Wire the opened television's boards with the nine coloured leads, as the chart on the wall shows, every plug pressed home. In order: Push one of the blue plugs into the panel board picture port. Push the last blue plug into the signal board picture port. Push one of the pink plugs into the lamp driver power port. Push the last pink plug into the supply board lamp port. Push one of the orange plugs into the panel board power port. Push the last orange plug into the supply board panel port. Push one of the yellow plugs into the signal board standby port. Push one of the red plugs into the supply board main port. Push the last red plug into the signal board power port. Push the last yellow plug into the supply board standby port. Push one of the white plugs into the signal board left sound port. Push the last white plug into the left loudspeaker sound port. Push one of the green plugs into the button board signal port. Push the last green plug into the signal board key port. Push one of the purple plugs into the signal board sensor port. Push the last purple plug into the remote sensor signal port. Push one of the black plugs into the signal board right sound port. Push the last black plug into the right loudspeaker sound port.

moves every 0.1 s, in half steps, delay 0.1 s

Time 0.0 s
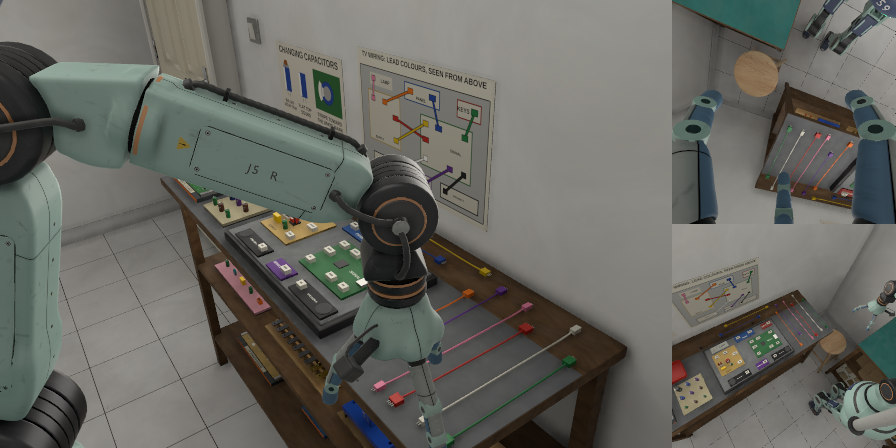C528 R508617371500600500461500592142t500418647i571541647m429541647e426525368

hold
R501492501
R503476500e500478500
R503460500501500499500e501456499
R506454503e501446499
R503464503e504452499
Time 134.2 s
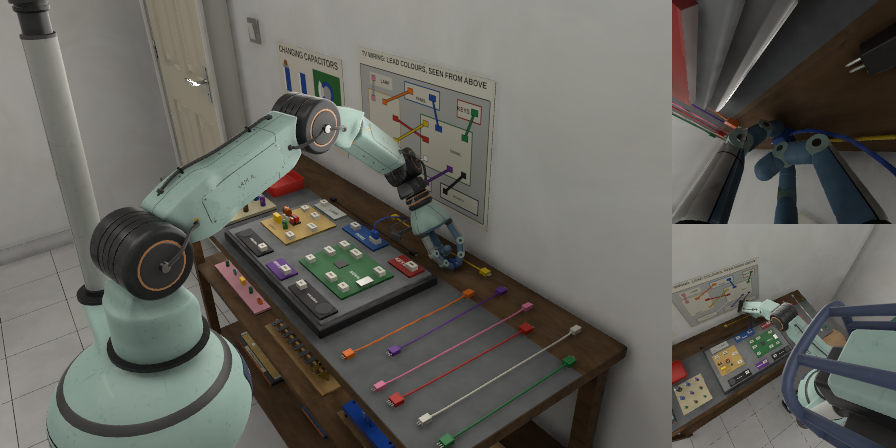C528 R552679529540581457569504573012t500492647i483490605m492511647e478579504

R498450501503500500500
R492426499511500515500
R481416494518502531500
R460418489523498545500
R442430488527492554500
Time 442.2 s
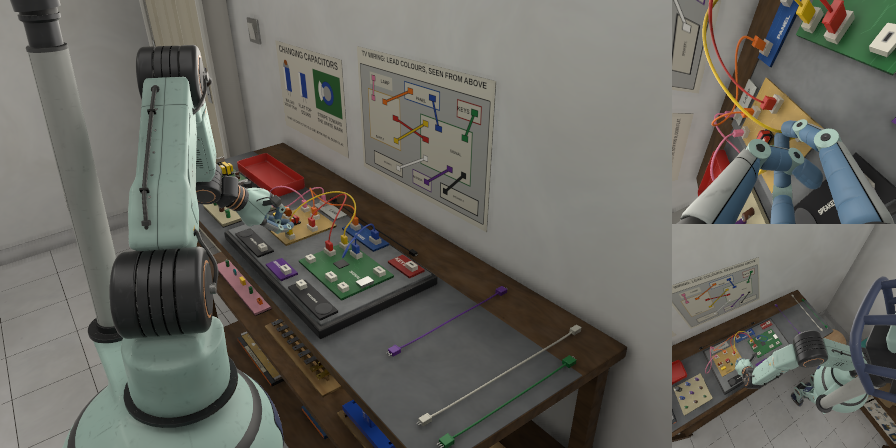C528 R455663562562567539442574465013t500528600i506501646m492501646e426550488

Ri496506498m509507497
Ri495510499
Ri494510501m507510500
Rt500501501i494510502m506510501
R502514499
R502516499
R502520499
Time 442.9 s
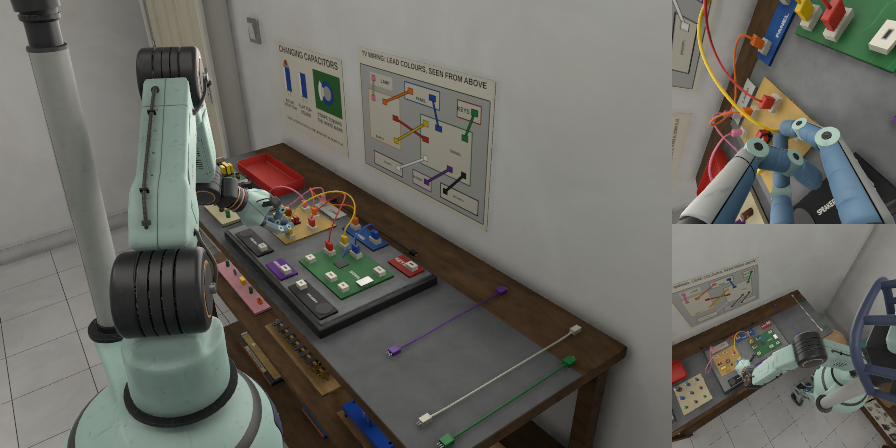C528 R455664562562568539442574465012t500528600i507499645m493499645e426550488

R502522499
R503522500t500499498i497508501m503509501
Rt500499499i497512502m504512502
Ri499513503m502513503
Ri501514504m501513504
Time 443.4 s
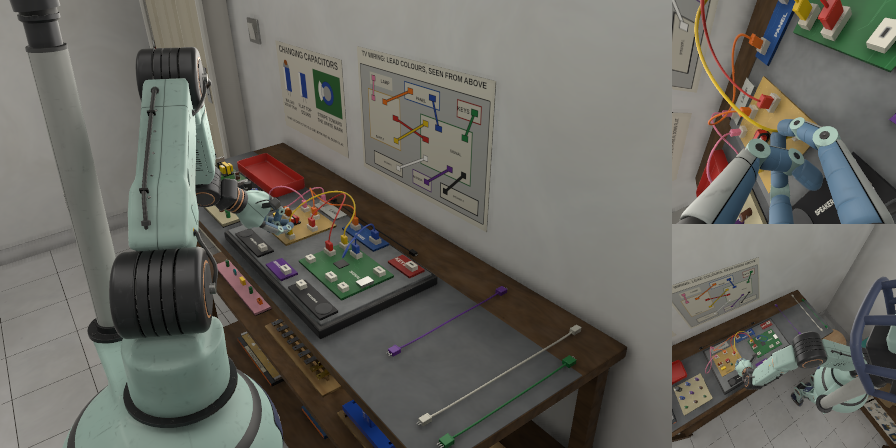C528 R454664561563567539443574465013t500527599i507497644m493496644e426551488

Ri502515505m500514505
R504506502t500501501
R507488503
R507486503
R503494500498500501500t500500502i495502498m504502498
Rt500499499i493497495m503498497
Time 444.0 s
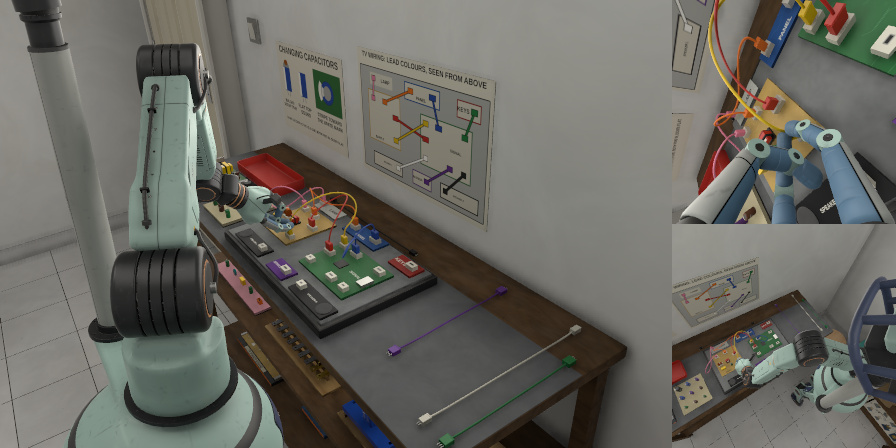C528 R455662562562568539442573465016t500528600i508506648m492506648e426549487

Ri492494494m502497497
Ri496496497
Ri507503500m494504500
Ri507503500m494504500
Rt500501501i507503500m494504500
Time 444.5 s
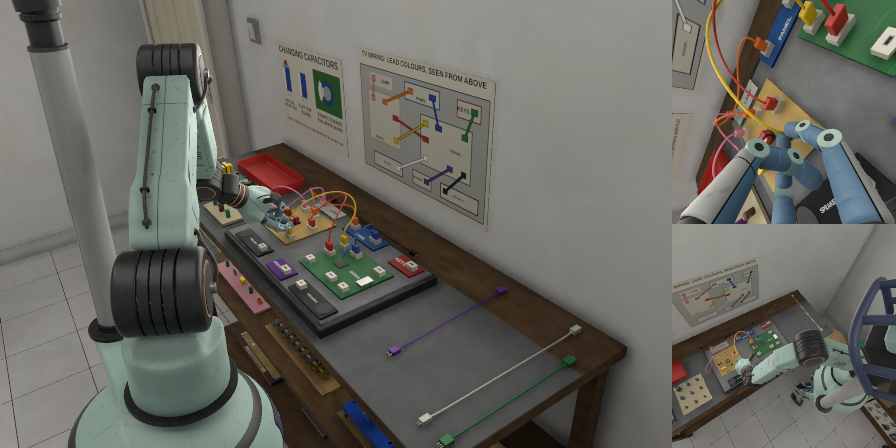C528 R455662562562568539442573464015t500527599i508505646m491505646e426549487

Ri508504501m493504500
Rt500501502
hold
Rt500500502
hold
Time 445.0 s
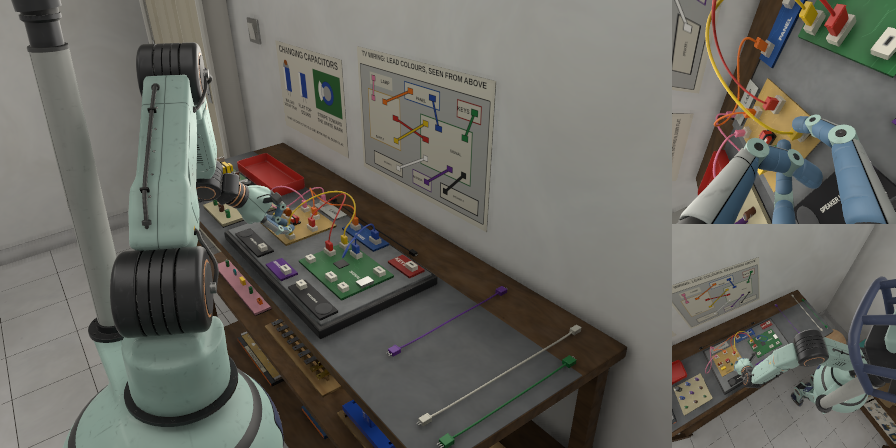C528 R455662562562568539442573464031t500528601i518510647m482510646e426549487

hold
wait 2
R487484485500496500500
R474466464498494501500
R481452440494500505500
R499446420491510509500
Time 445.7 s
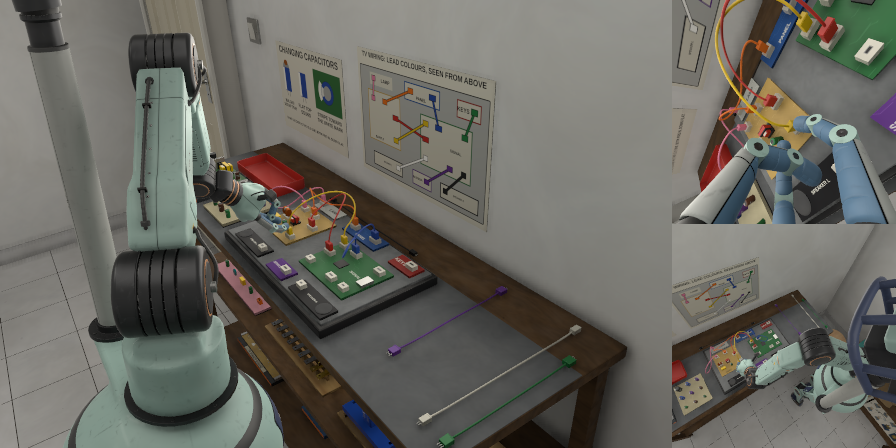C528 R452657556560569540442572462031t500528603i518510647m482510646e425544484

R528452406490526520500
R553464402488540528500
R570476412490550534500
R576486425494556536500
R579494438497558537500
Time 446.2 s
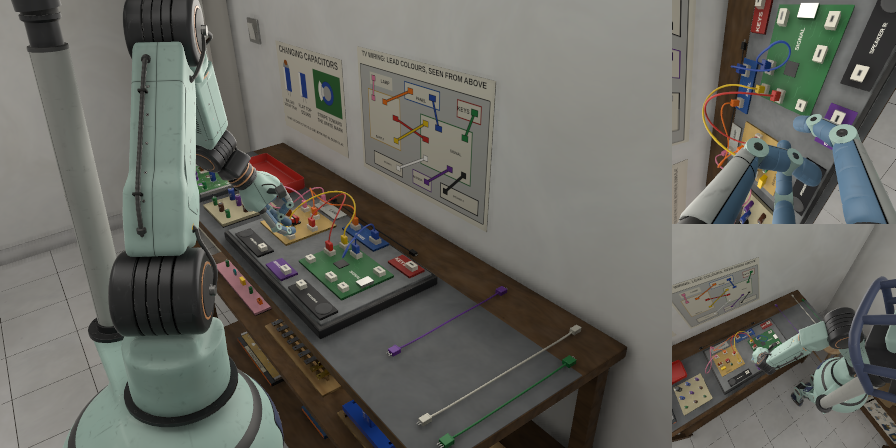C528 R463647531551585516418553480031t500528603i518510647m482510646e434528467

R579500445501558536500
R580500450506558535500
R578500454509556536500
R577502456513556535500
R577504459516556533500
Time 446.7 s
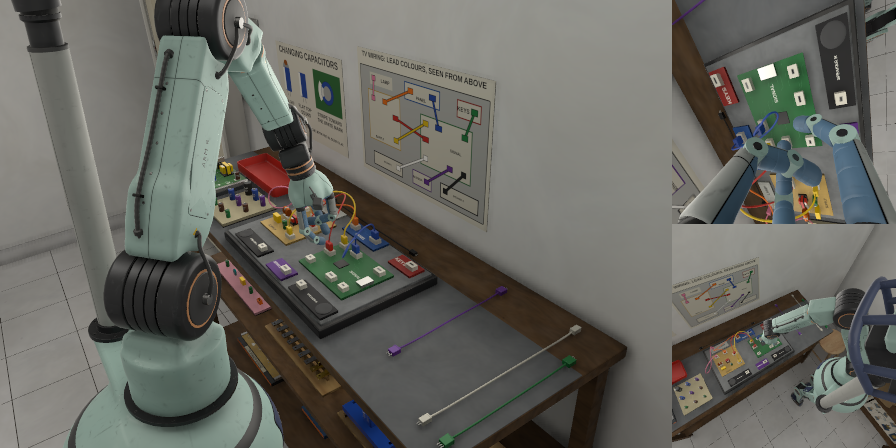C528 R484647516522597500407521531031t500528603i518510647m482510646e450524458

R575504460520556530500
R575506460521556529500
R574508459523556525500
R576510458524558522500
R576510458525558521500
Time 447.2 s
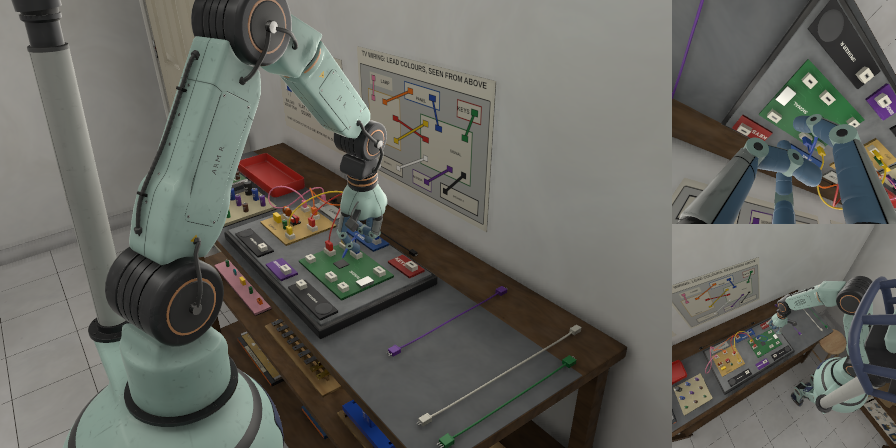C528 R504648506498599515436487576031t500528603i518510647m482510646e465525450

R577510456527558517500
R576510455528560514500
R574512456528560512500
R580514457527560507500
R589514455525562504500
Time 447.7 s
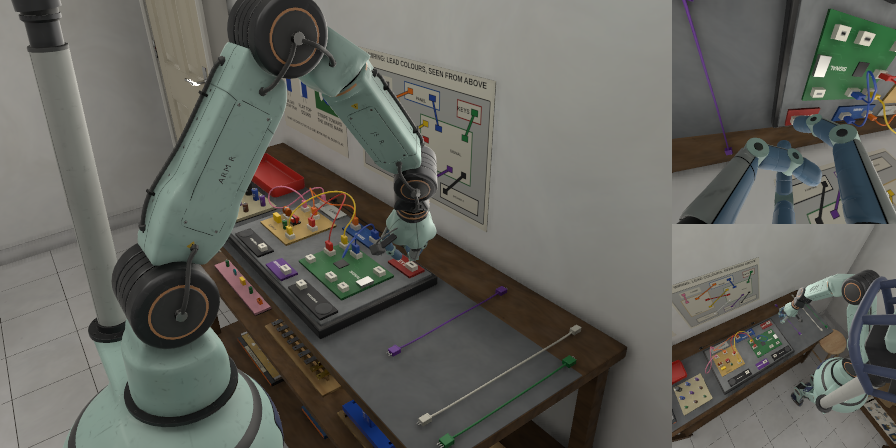C528 R523651495499592539484461591031t500528603i518510647m482511646e477527440

R596518452523564501500
R604520452520564498500
R605520451516560495500
R605518454513556493500
R606516455510550493500
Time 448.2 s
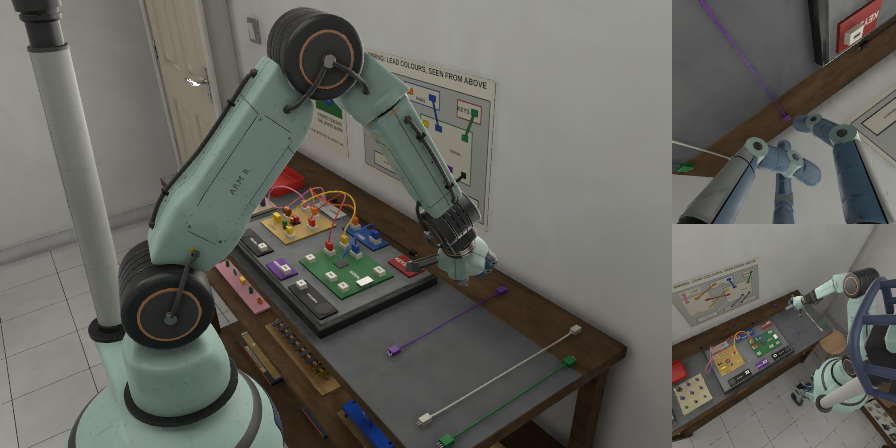C528 R551656482526582551534443575031t500528603i519510647m482511646e489533434

R607518457508546494500
R608522461508542494500
R607526464505538494500
R601532466505532494500
R589536473505526494500
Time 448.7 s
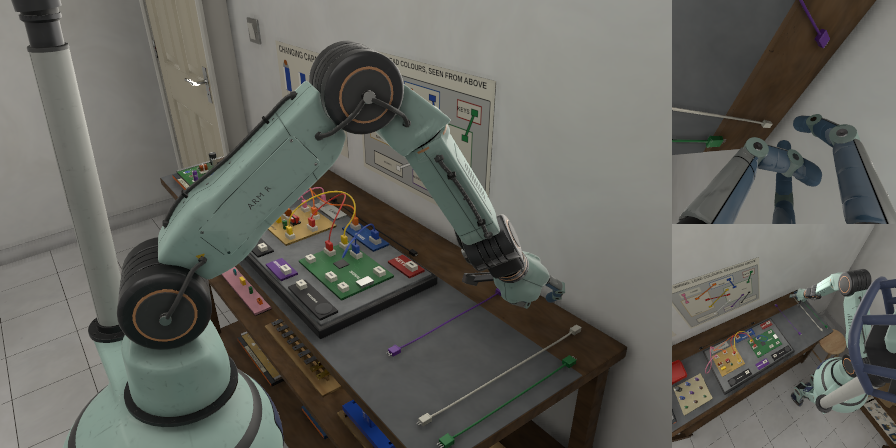C528 R584663469550577540560436548031t500528603i518510647m482511646e501544432

R568540485504518495500
R546536499502510496500
R524520505
hold
hold
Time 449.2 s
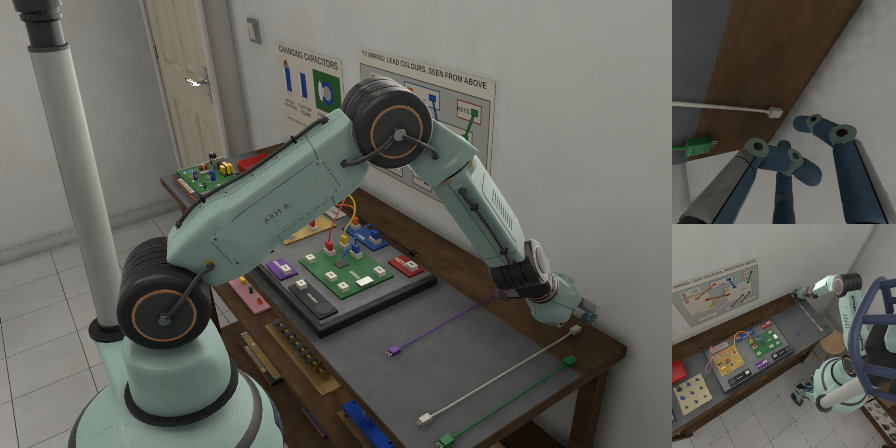C528 R598671465557574535563433539031t500528603i518510647m482511646e510556432

hold
hold
hold
R504518502500498500500
R507534503500496500500
R504538502
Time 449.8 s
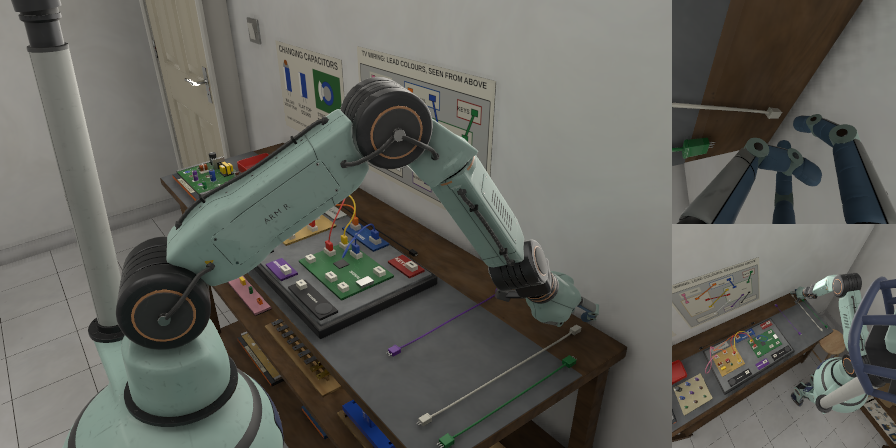C528 R598672466557574536563433540031t500528603i518510647m482511646e510557432

R501530502
R500524500
R500516500
R500508500
hold
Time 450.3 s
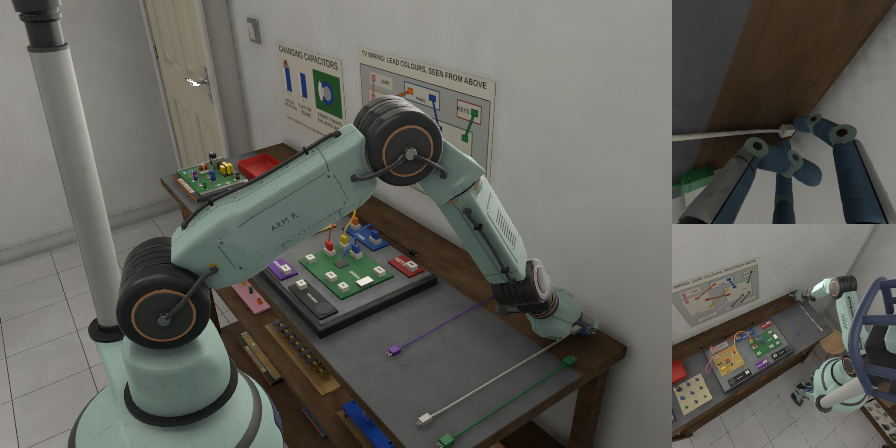C528 R598680466556574536562433541031t500528603i518510647m482511646e513563432

hold
hold
R497500500
R494502499500502500500
hold
R498500501500502500500
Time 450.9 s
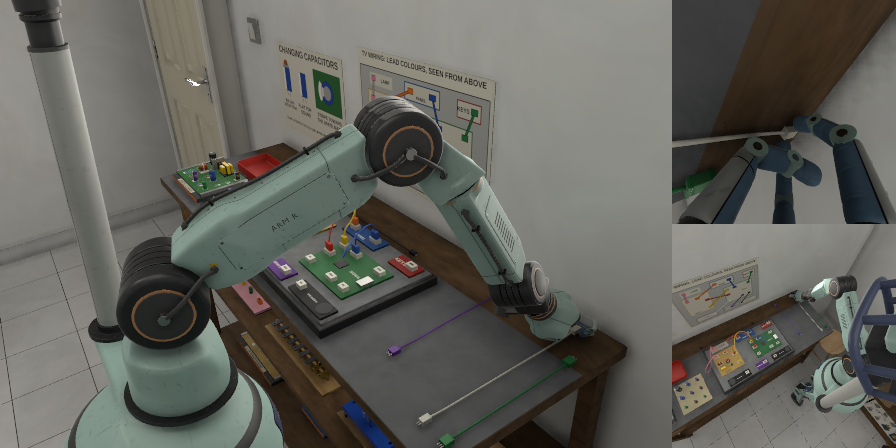C528 R598681466557574536562433540031t500528603i518510647m482511646e513563433

R500500500
hold
Ri493496500m507496501
Ri490495498m509495499
Ri490495497m510495498
Ri488493495m512493495
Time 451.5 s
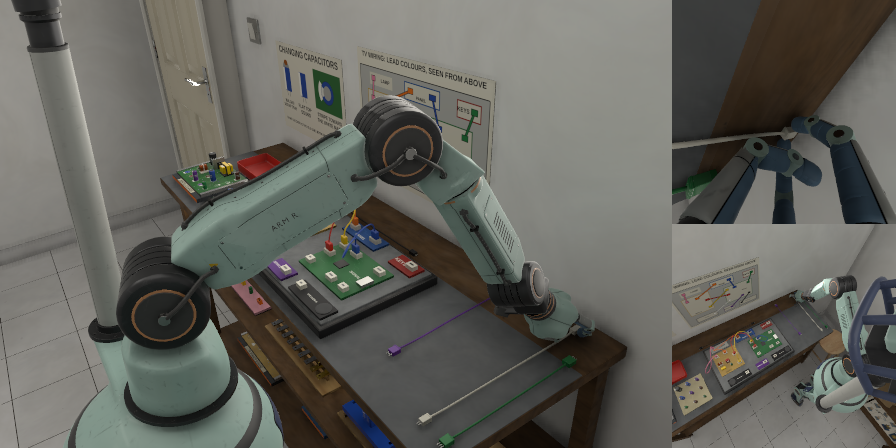C528 R598681466557574536563433540026t500528603i515509647m485509647e513563433

Ri488493494m513492493
Ri487493493m513492492
hold
R499504498500500503500m512494493
Rm512495494
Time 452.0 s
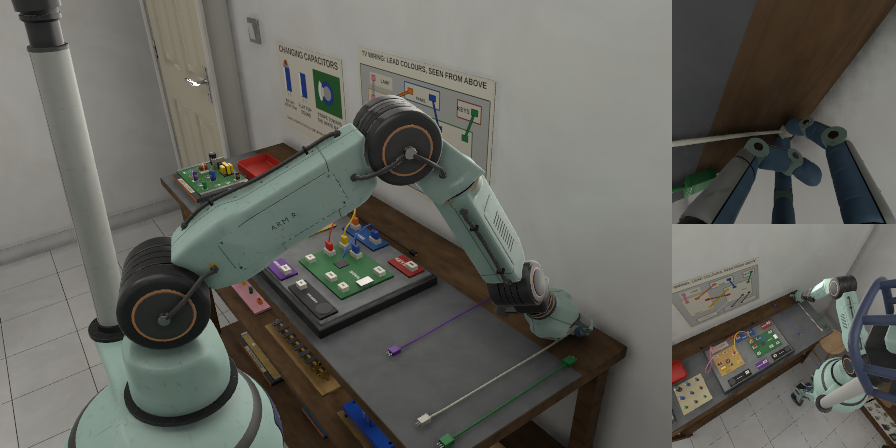C528 R598680466557574536562433539020t500528603i512505646m488505646e513563433

hold
R497504500
hold
hold
R499500498t500500498
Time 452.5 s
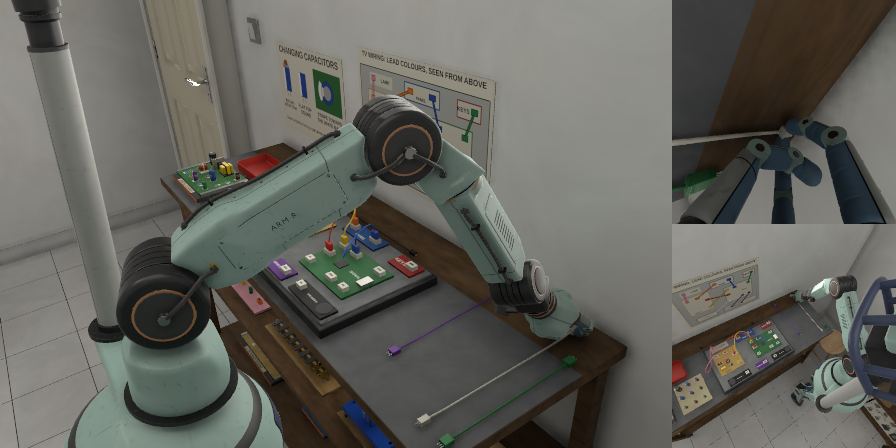C528 R598680466557574536563433539020t500528603i511505646m488505646e513563433

R499498498t500500499
R500498500
R500498500t500500501i488498494m512497494
hold
Rm512499495
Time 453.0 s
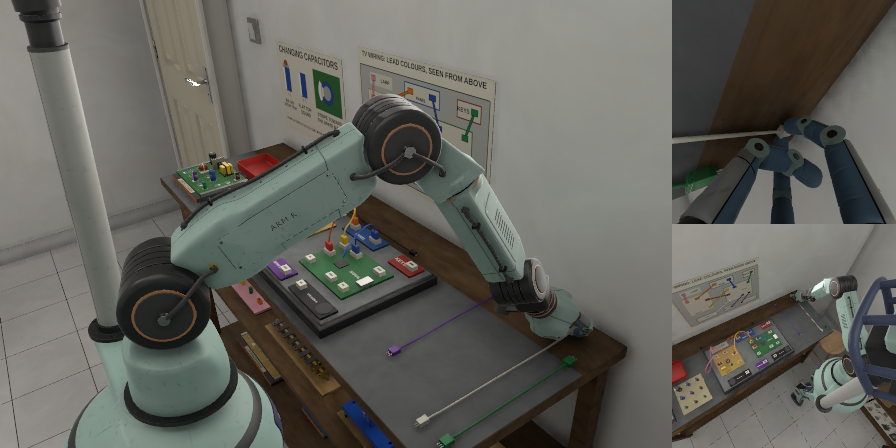C528 R598680466556575536563433540019t500528602i511502645m488503646e513562433

Rt500500498i488497495m511498496
Rt500499497i485495491m515495491
hold
Ri485497492
Ri486499493m515498492
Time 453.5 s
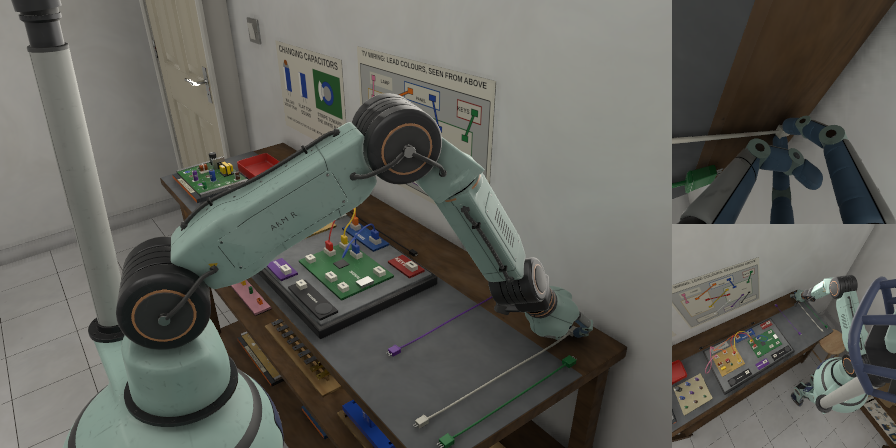C528 R598680466556575536563433540018t500528599i511500644m488501645e513562433

Rt500500501m515499493
hold
hold
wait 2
R498476501500500497500
R497448502501498494500
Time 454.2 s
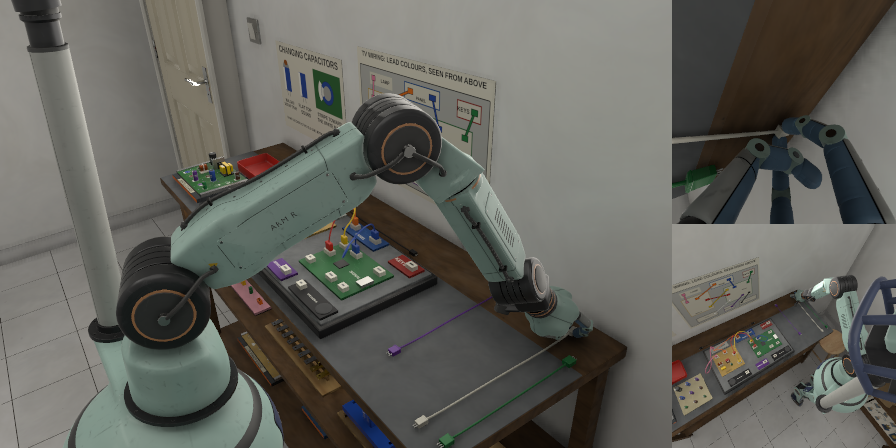C528 R598680466556575536563433540017t500527600i511500644m488501645e513562433

R492420506501494492500
R489404508500490490500
R489390515499484488500
R487386519498480487500
R480390524497476485500
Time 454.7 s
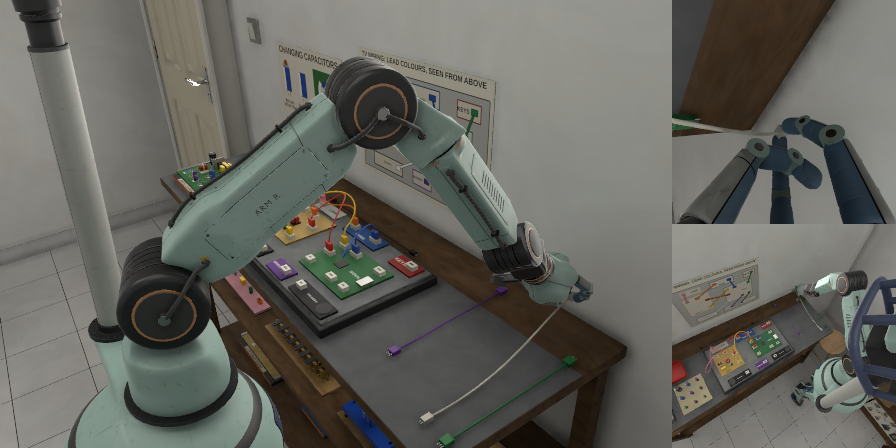C528 R596657468560569540554428544018t500527600i511500644m488501645e504547431

R475390530497474485500
R468398541493470487500
R462408553491466487500
R454416566488460487500
R448426578485456489500
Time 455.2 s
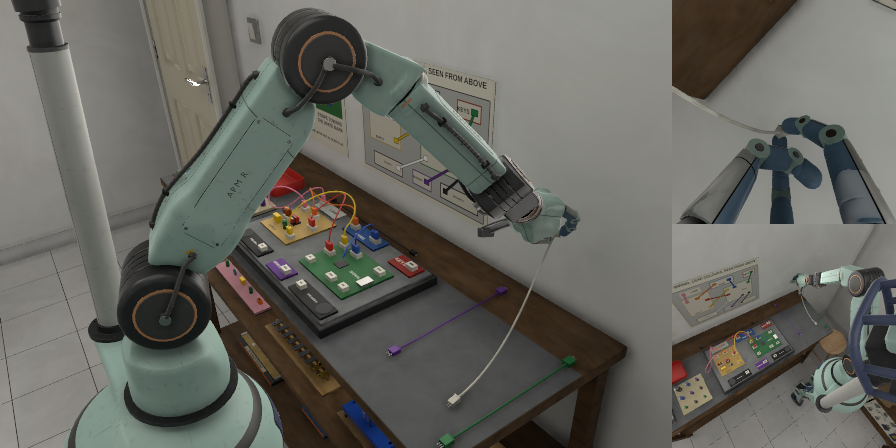C528 R588628479557564552530425559017t500527600i511500644m488501645e488531429

R445442584480456490500
R442454597477452489500
R442468601472452488500
R444480600466454487500
R443486598464454484500
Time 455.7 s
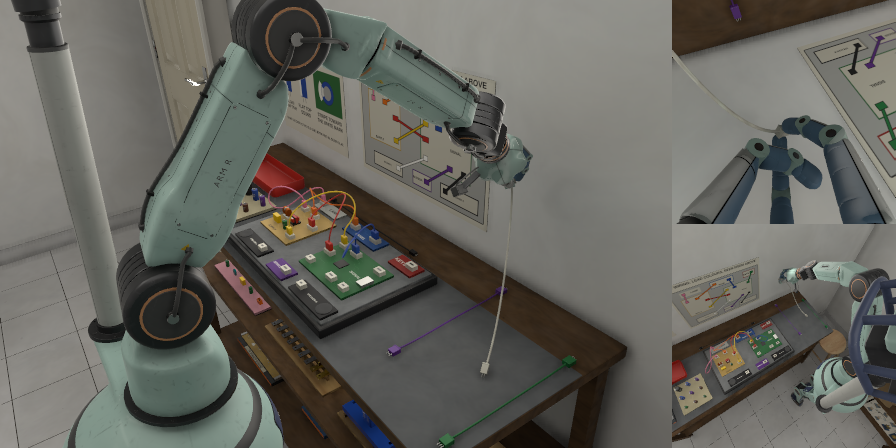C528 R572613503540570559492438578018t500527600i511500644m488501645e479526434

R445490594463458483500
R442492594462460478500
R441496589461462474500
R435502587462464471500
R427508580462466468500
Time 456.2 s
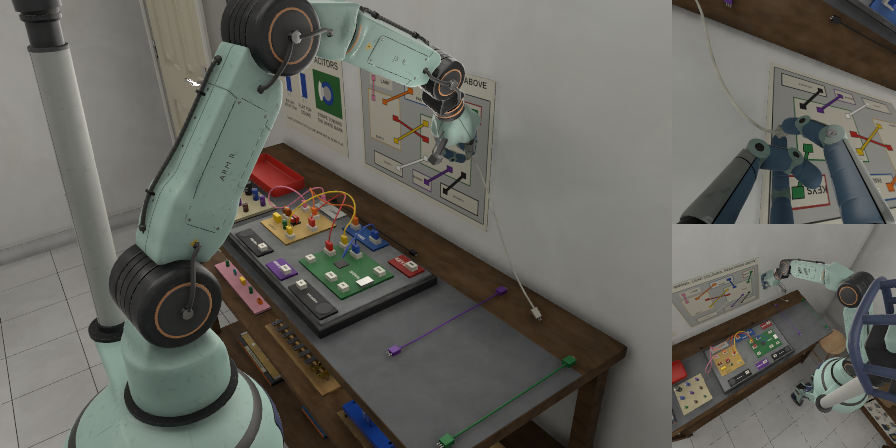C528 R556610529533583545451474583017t500527600i511500644m488501645e474528447

R415514567463466465500
R402522552461466464500
R395530529461466464500
R391538510460466462500
R393544491463464463500
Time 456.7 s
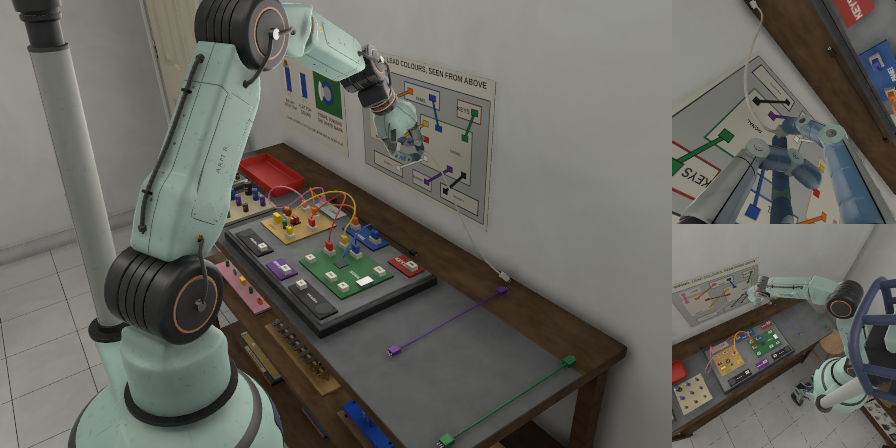C528 R531615545549583528426523563018t500527600i511500644m488501645e462528458

R395546477466460463500
R394550466469456463500
R399554462471454467500
R401560463474452472500
R405564465478452476500
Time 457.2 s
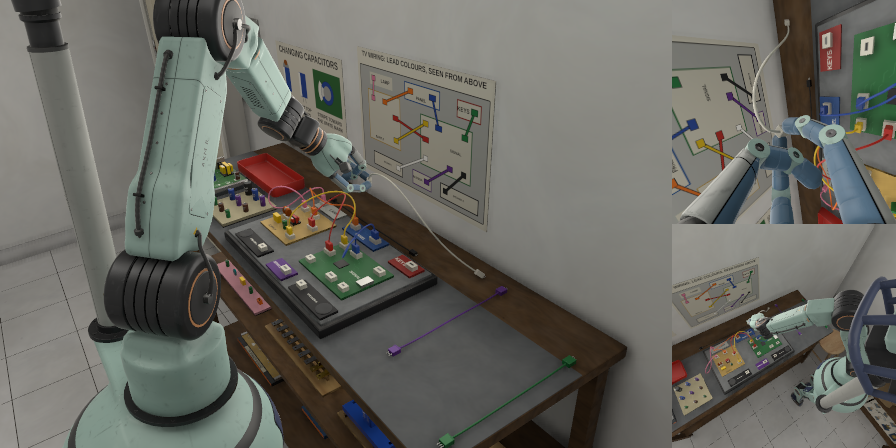C528 R502628538566570526425563519017t500527600i511500644m488501645e448525460

R412568467479452481500
R416574472481454487500
R427578481484460492500
R444578491485470496500
R467570499487482499500
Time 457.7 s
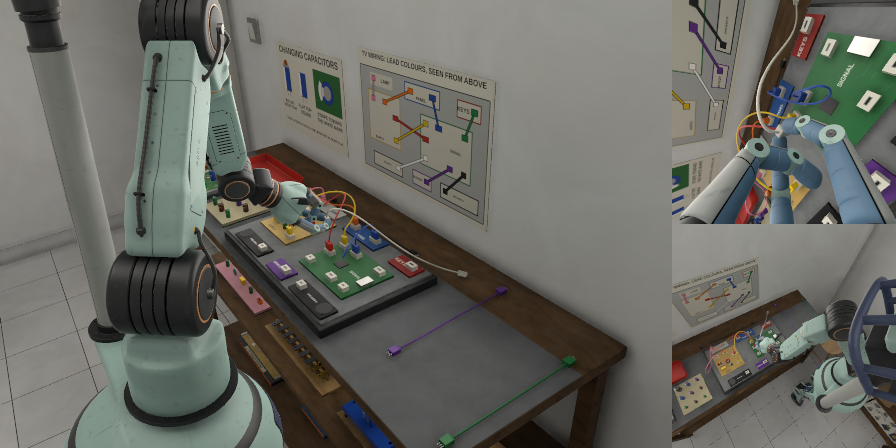C528 R478648531563565542438575476018t500527600i511500644m488501645e440528467

R487552502491494501500
R496528501
R500510500498500501500
R500500500
hold
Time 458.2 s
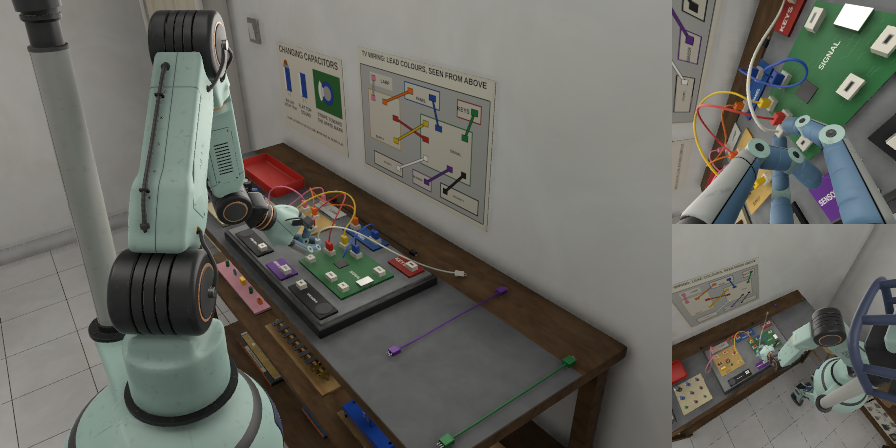C528 R474660531560568542440573466017t500527600i511500644m488501645e439535475

hold
hold
hold
hold
hold
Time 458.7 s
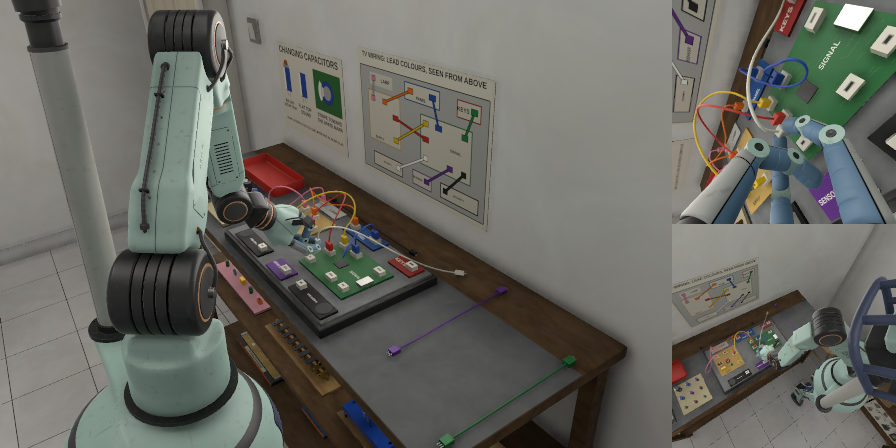C528 R474659531559569542440573466018t500527600i511500644m488501645e439535475

hold
R490506500
R480514500500498497500
R477516499502498496500
R477514499502500496500
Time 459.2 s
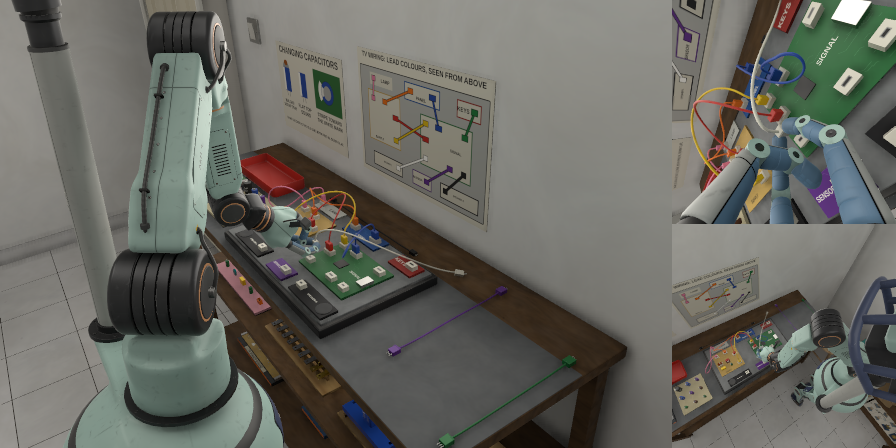C528 R472661531560568542441573466017t500527600i511500644m488501645e438536476

R484508499
hold
hold
hold
hold
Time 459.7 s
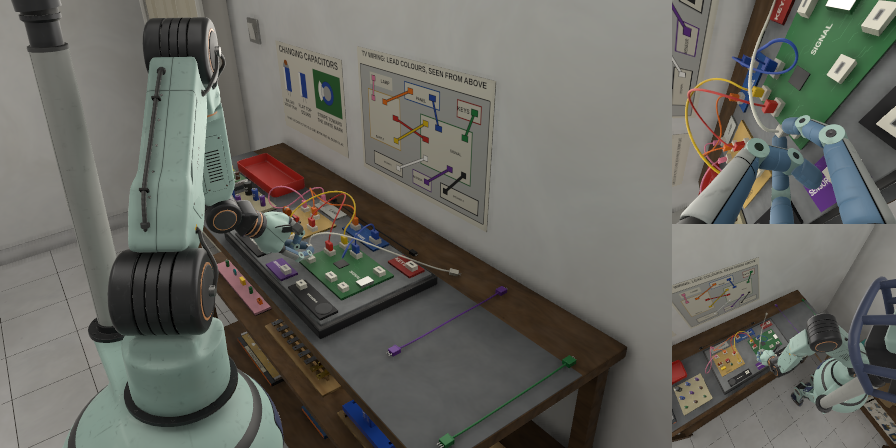C528 R468663531561567543442574466018t500527600i511500644m488501645e435538478

hold
hold
hold
hold
hold
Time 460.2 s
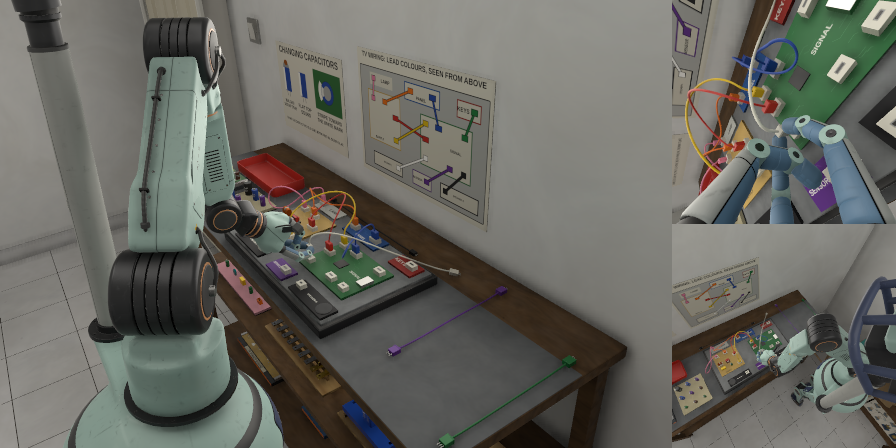C528 R468663531561567543442574466017t500527600i511500644m488501645e435538478

R499502498503500500500
R498504497
R499506498
R501508504
R502508506
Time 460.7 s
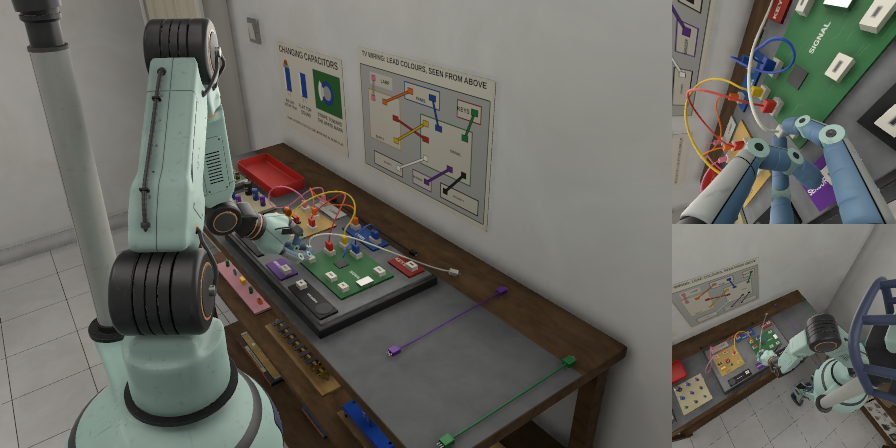C528 R468663530561566544442575467018t500527600i511500644m488501645e435538479

R502508506
R500506507
R499506506
R500506503
R500508500
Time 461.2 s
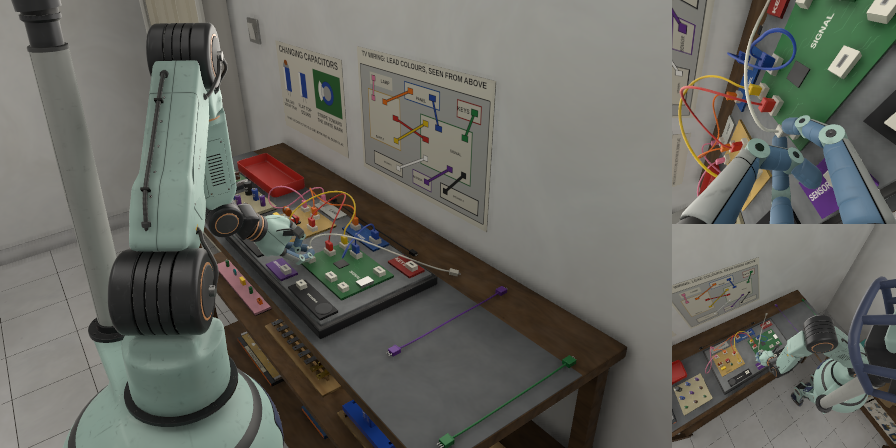C528 R468665532561566544442575467017t500527600i511500644m489501645e435540480

R502508499
R502508499
R502508499500500500500
hold
hold
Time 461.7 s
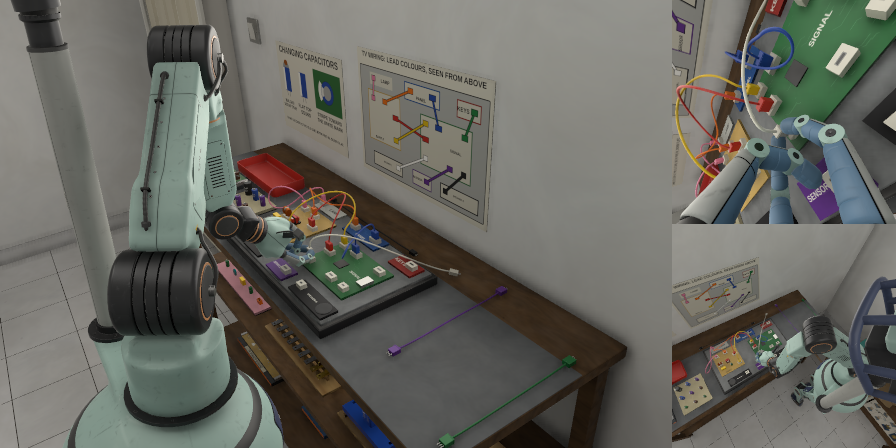C528 R468666532561566544442575468018t500527600i511498643m488499644e435541481

hold
R503510500
R504514502
R504516502
R504516502
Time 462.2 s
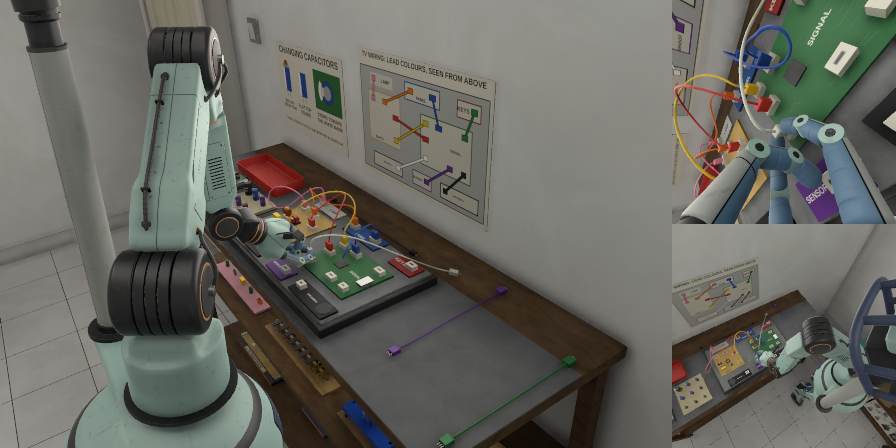C528 R468667532561566544442575468018t500527600i510497642m488498643e435542482

hold
hold
hold
hold
hold
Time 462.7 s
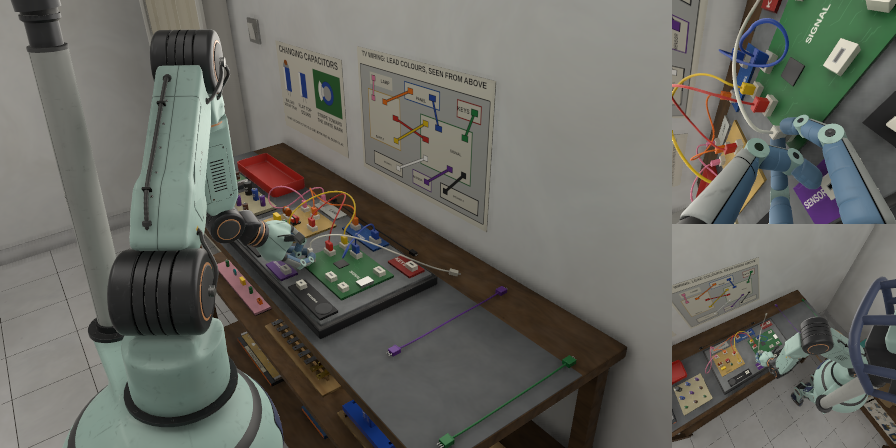C528 R469669532561566544442575468017t500527600i510498643m489498644e435543483

hold
hold
Rt500501502i491502497m510501496
Rt500500499i506504499m494504499
Rt500500498
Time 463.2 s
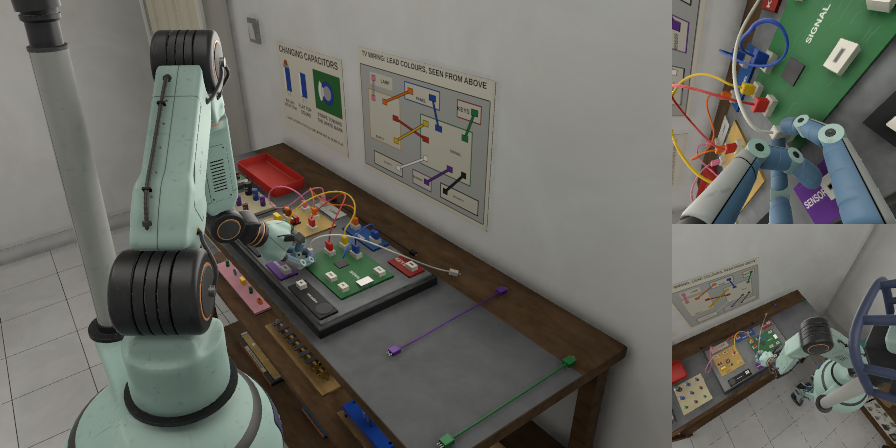C528 R469669532561566544442575468017t500527600i511498643m488498644e435543483

Ri506504499m494504499
Ri507504500m494504499
Rt500500501i509506502m493505500
Ri505507504m496507503
Rt500500502i500506504m500506504
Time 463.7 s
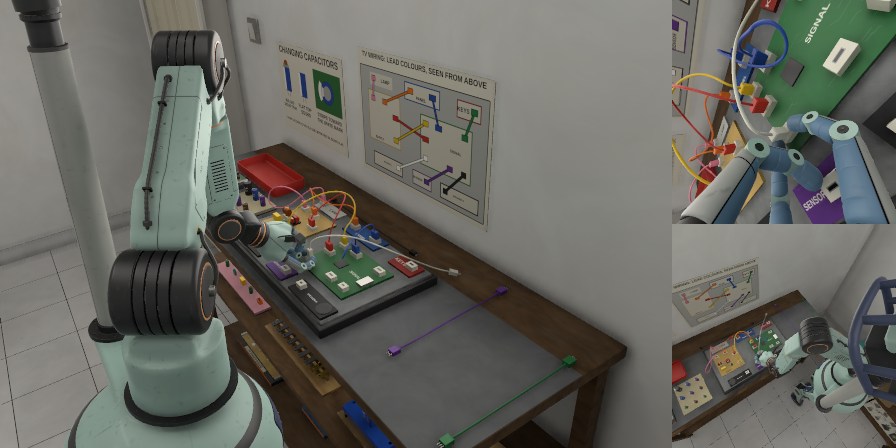C528 R469669532561566544442575468029t500528599i519503642m480503642e436544483

Ri497504503m503504503
Rt500501502m503502502
Rt500501502i496504502
Ri495505502
Ri495507502
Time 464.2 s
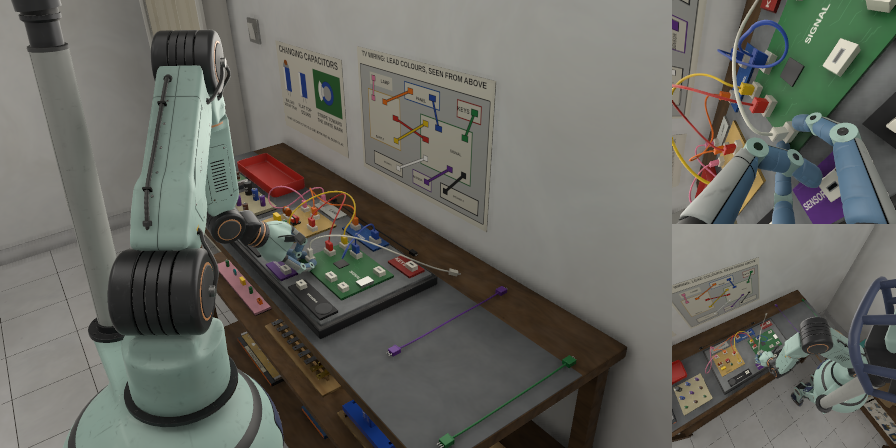C528 R469669532561566544442575468031t500528602i519508646m481510646e435543483

R500500500i496508502
R500492500i499510501m501500500
R501482502i502510499m502499499
R503474500497500500500i505507499m503499499
R503470500494502499500i508500499m501500500
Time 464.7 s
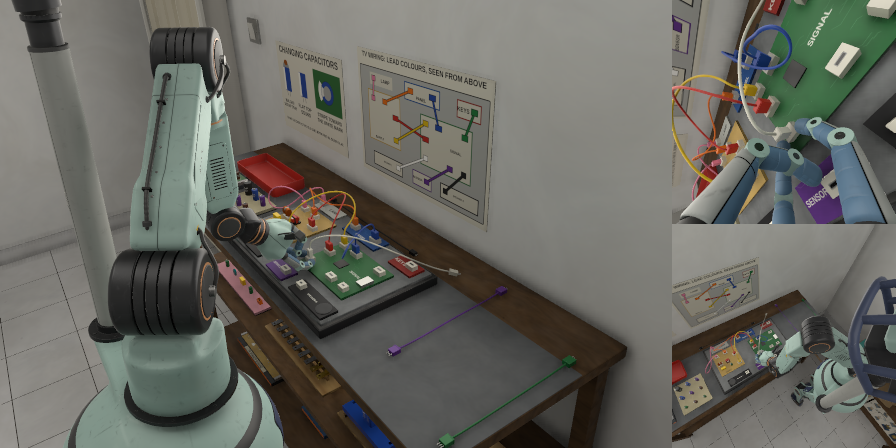C528 R469667532561566544442575468033t500529603i516516648m481510647e436542482

R503470500492504499500i504494499
R501472502492502499500i500493499
R501482502i497495500
R501494502498500501500i497497500
hold
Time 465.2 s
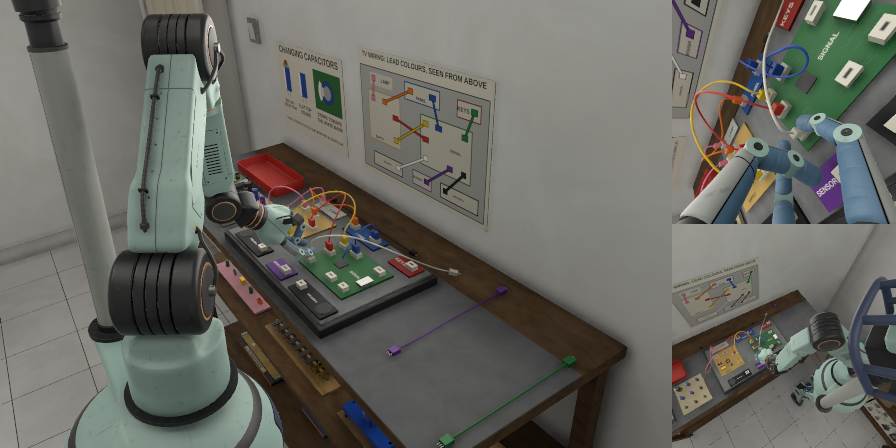C528 R470660532562568539442573464033t500529603i521512646m482510647e435536476

Ri498499500
Ri493496501m507496501
Ri493496500m507496500
Ri492496499m508496499
Ri490494497m510494497
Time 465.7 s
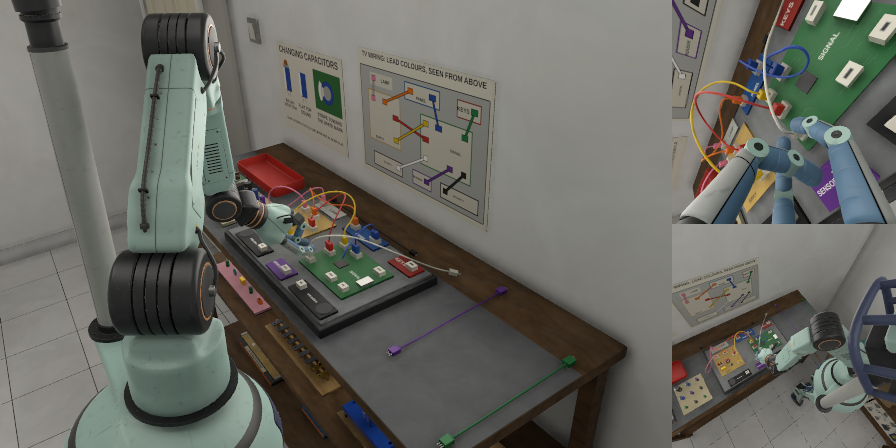C528 R470660532562568539442573464024t500529602i514508647m487507647e436536476

Ri491495497
hold
hold
hold
hold
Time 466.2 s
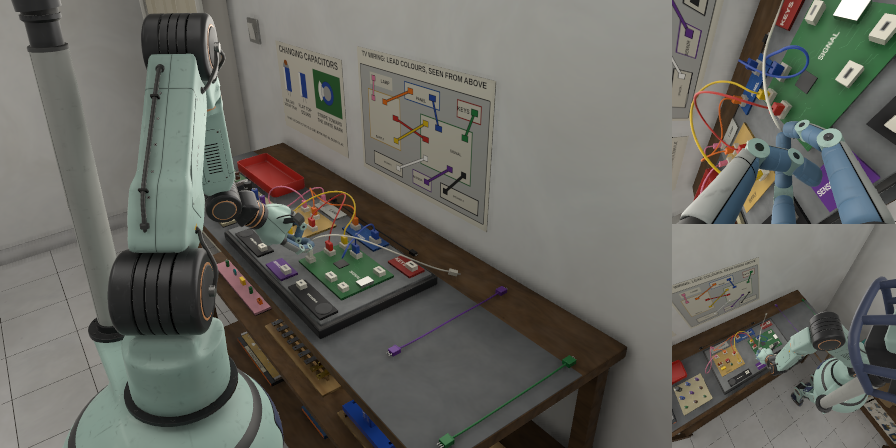C528 R470660532562568539442573464014t500529603i507504645m493504646e436536476

Rt500499498
Rt500499497m504499498
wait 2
R500506500
R500512503t500500501
R500516503
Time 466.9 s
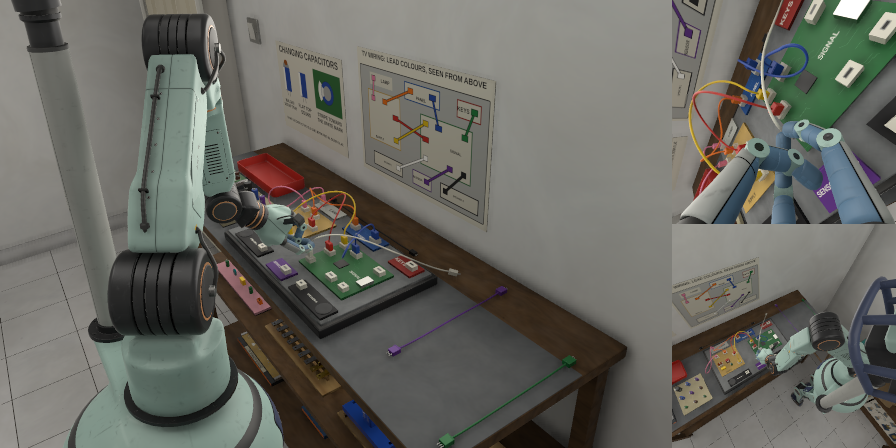C528 R470661532562568539442573464012t500528600i507502645m493503645e436536477

R498520501t500500502m503500499
R500520500t500501502
R499518498
R499518498t500500498
R497516500m503509501
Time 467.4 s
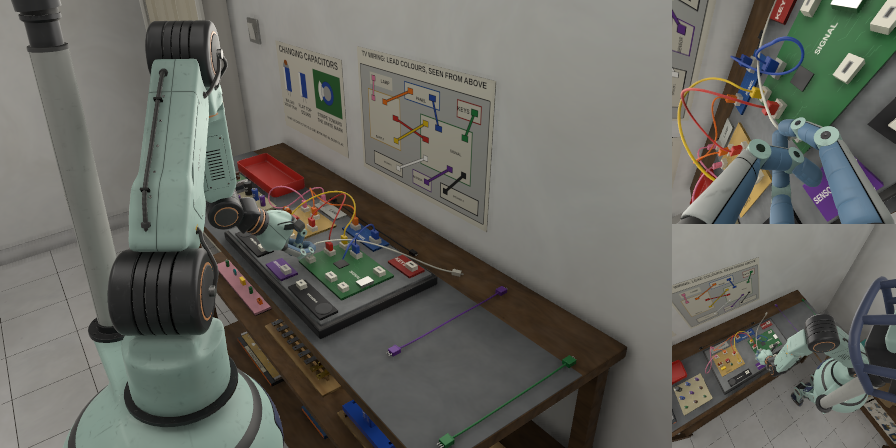C528 R470664533562568539442573464012t500529602i507497644m495497643e436539479

R497514500m502512503
R499508498i495511501m500513503
R502492499i496511502m499515505
R502478499t500500501i497512503m497515506
R502482499i496512502m501512503
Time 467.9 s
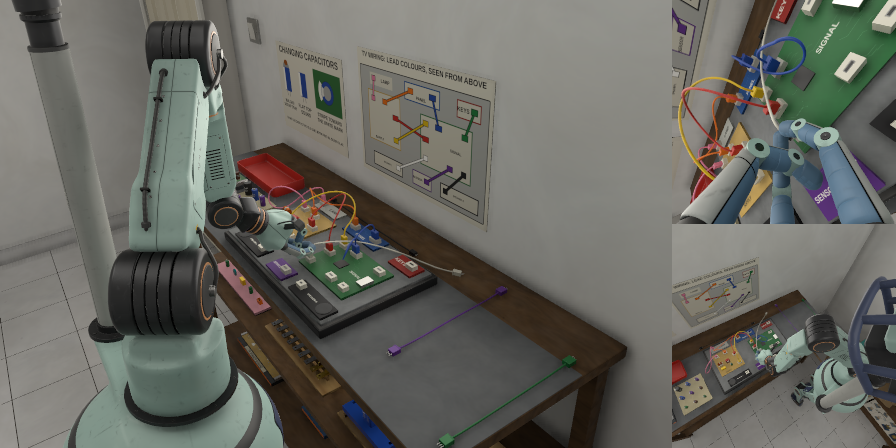C528 R469664533562568539442573464011t500528600i506499644m494499644e435539479

Rt500500502i497504500m503502499
R500500500i498498498m504496497
Ri499496498
Rt500500498i508502500m495501499
Ri507503500m493503500
